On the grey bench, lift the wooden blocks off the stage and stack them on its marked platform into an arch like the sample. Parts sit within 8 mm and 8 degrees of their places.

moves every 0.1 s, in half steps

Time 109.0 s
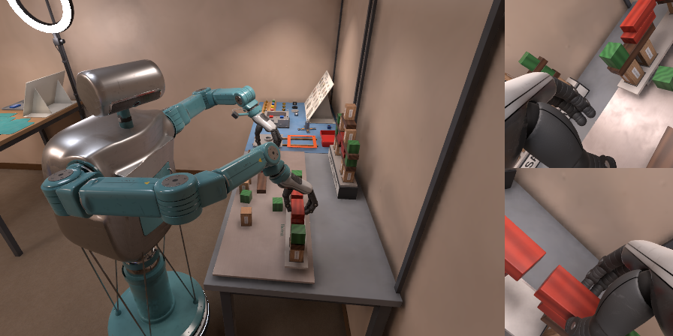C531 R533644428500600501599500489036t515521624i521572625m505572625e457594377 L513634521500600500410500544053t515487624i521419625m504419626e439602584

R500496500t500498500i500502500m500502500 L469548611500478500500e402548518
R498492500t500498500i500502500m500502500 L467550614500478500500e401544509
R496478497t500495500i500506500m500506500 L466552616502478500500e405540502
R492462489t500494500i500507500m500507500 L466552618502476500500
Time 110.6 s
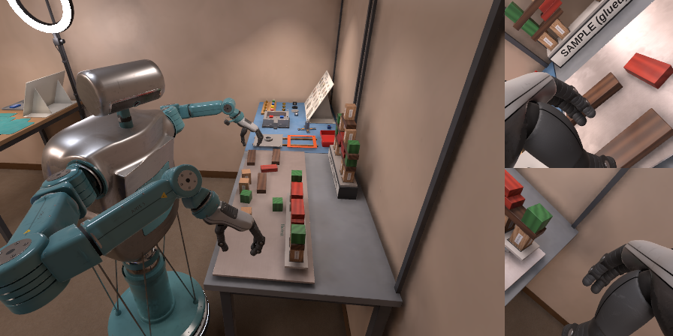C531 R486628370501600500600499491053t515513624i521581625m504581625e406590324 L496660581501600500400501505053t515487624i521419625m504419626e400618583

R411510392
R415512394
R424512404
R435512419
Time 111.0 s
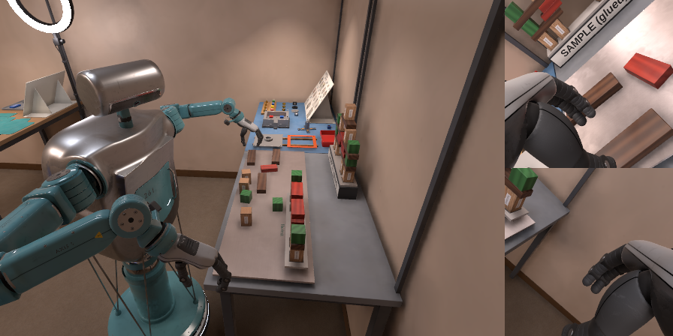C531 R469630348501600500600499491053t515513624i521581625m504581625e378597320 L496660581501600500400501505053t515487624i521419625m504419626e400618583

R456508443
R473506464
R488504484
hold
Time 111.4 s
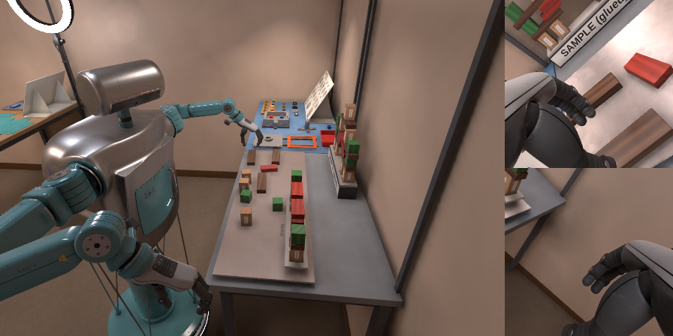C531 R462632339501600500600499491053t515513624i521581625m504581625e369599322 L496660581501600500400501505053t515487624i521419625m504419626e400618583

R500500500
hold
L500502500
R500500500500498500500 L498510500
L498522498502500502500
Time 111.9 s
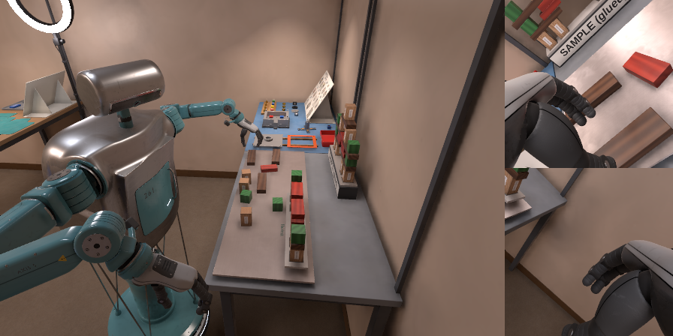C531 R462632339500600500600500491053t515513624i521581625m504581625e369599322 L496661581501600500400501505053t515487624i521419625m504419626e400618583

L500540498
L500556500
L500560502e501516496
L500554500
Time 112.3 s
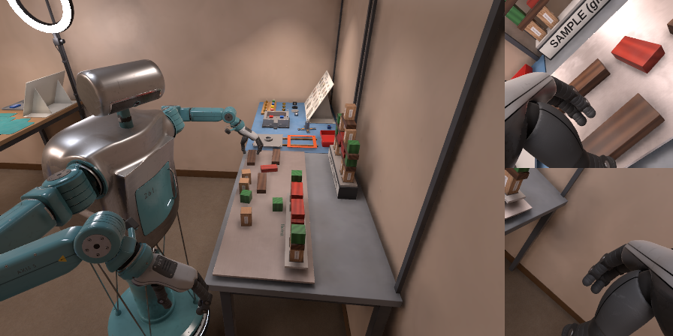C531 R462632339500600500600500492053t515513624i521581625m504581625e369599322 L495673581499600500400499506053t515487624i521419625m504419626e400619582

L500540498
L500524500
L500510500
L500504500
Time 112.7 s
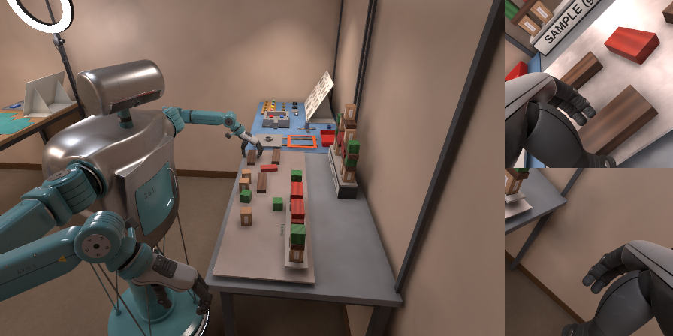C531 R462632339500600500600500492053t515513624i521581625m504581625e369599322 L496677581499600501400499505053t515487624i521419625m504419626e400620582

hold
hold
Lt500496500i500503500m500503500
Lt500490500i500508500m500509500
Lt500487500i500512500m500512500
